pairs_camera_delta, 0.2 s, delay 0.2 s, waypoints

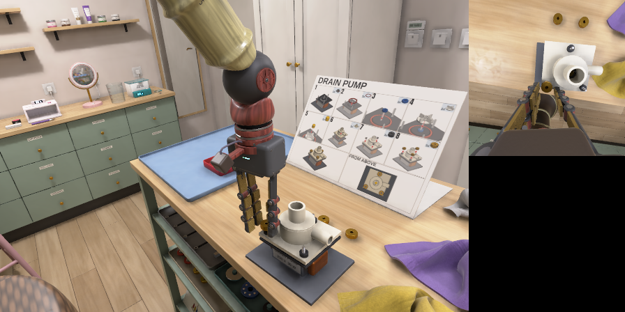R 54 128 583, 11 90 43, 74 21 -64, 32. Camera 466, -11 -90 -42

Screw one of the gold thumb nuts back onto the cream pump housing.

position x=+0 y=+0 z=+1 rotation rx=+0.4 ry=+4.1 rz=+2.2 grip=-14
